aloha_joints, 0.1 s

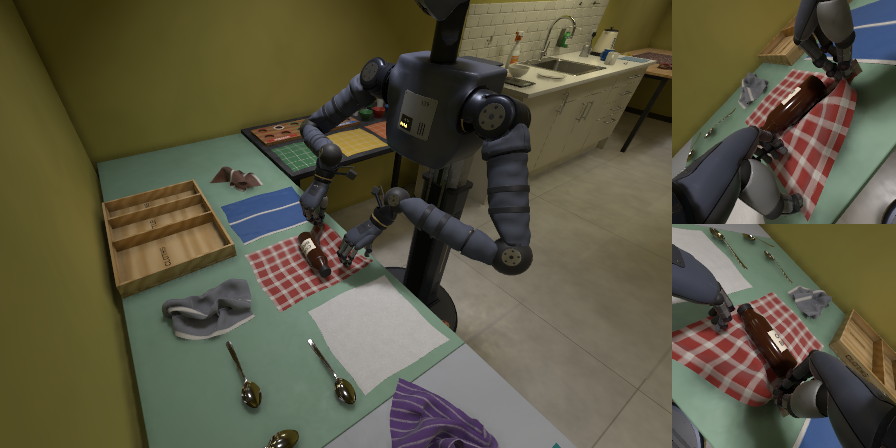R joints 31 42 -64 128 23 -83 59, 391 -105 67, -14 1 -99, 97 22 -14, 0, tips 14 41 125, 22 50 125, 6 51 126, -13 47 122, -27 49 110. L joints 20 37 -64 127 4 -78 55, 373 71 36, 0 0 -100, -95 30 0, 58, tips 15 -10 124, 21 -83 125, 4 -83 125, -13 -84 122, -28 -86 109. Torso joints 749. Base. Camera 860 634 732, -47 -64 -61, -82 58 2
[0.349, 0.639, -1.122, 2.225, 0.071, -1.364, 0.960, 0.60, 0.015, -0.010, 0.124, 0.021, -0.083, 0.125, 0.004, -0.083, 0.125, -0.013, -0.084, 0.122, -0.028, -0.086, 0.109, 0.548, 0.730, -1.110, 2.235, 0.404, -1.450, 1.035, 0.00, 0.014, 0.041, 0.125, 0.022, 0.050, 0.125, 0.006, 0.051, 0.126, -0.013, 0.047, 0.122, -0.027, 0.049, 0.110, 0.749, 0.000, 0.000, 0.000]

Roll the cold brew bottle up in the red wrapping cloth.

[0.328, 0.634, -1.133, 2.200, 0.043, -1.336, 0.967, 0.60, 0.015, -0.010, 0.124, 0.021, -0.084, 0.125, 0.004, -0.083, 0.125, -0.013, -0.084, 0.122, -0.028, -0.086, 0.109, 0.548, 0.730, -1.110, 2.235, 0.404, -1.451, 1.035, 0.00, 0.021, 0.084, 0.101, 0.018, 0.026, 0.112, 0.005, 0.037, 0.118, -0.013, 0.048, 0.122, -0.027, 0.049, 0.110, 0.749, 0.000, 0.000, 0.000]
